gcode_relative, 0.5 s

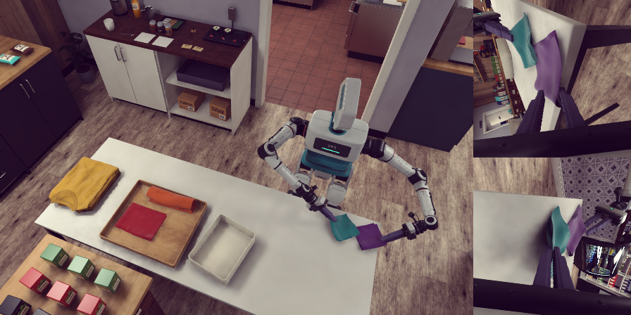R 439 133 40, 12 83 -55, 8 54 84, 5. L 451 417 25, 48 -74 -47, -25 39 -88, 32. Base. Camera 1506 -13 1721, -59 -25 -77, -39 92 -1

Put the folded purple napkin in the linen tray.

T1 G91 G1 X0.0 Y0.0 Z0.0 A0.0 B0.0 C0.0 S6.7
T2 G91 G1 X1.6 Y-7.4 Z6.2 A0.0 B0.0 C0.0 S31.8
